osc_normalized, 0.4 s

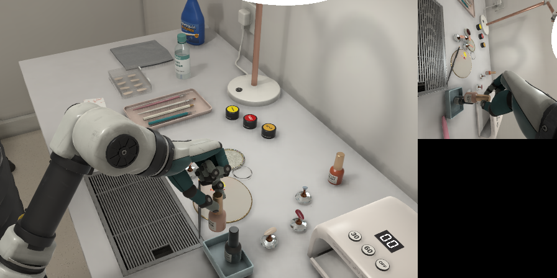R 469 -293 135, 40 -41 -82, 76 65 5, 3, tips 15 34 124, 16 60 125, 7 45 63, -10 43 56, -22 41 51. Camera 230 -758 656, 35 71 -61, 90 -44 0

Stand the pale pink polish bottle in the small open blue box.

[0.001, 0.005, -0.216, 0.004, -0.021, 0.000, 1.00, 0.000, 0.000, 0.000, 0.000, 0.000, 0.000, 0.000, 0.000, 0.000, 0.000, 0.000, 0.000, 0.000, 0.000, 0.000]
